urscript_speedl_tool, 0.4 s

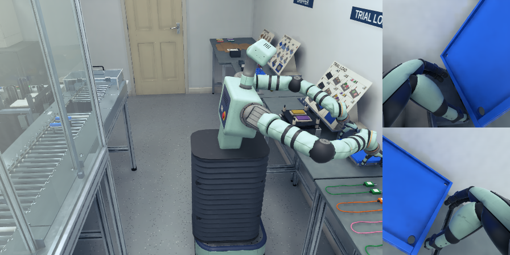R 827 821 1144, -1 97 25, 100 2 -3, 70, tips 13 -2 105, 18 80 106, 3 81 105. L 821 814 1382, 0 99 16, -100 1 -9, 70, tips 13 2 104, 17 -80 105, 3 -81 105. Base. Camera 877, -1 47 88, 100 3 0

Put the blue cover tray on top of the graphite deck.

speedl(in_tool([0.024, -0.002, 0.020, 0.00, 0.00, 0.03]), a=5) # right
rq_move(33) # right
set_thumb([0.000, 0.000, 0.000]) # right
set_index([0.000, 0.000, 0.000]) # right
set_middle([0.000, 0.000, 0.000]) # right
speedl(in_tool([0.031, 0.003, 0.009, -0.01, 0.00, -0.02]), a=5) # left
rq_move(33) # left
set_thumb([0.000, 0.000, 0.000]) # left
set_index([0.000, 0.000, 0.000]) # left
set_middle([0.000, 0.000, 0.000]) # left
set_base([0.000, 0.000, 0.000])
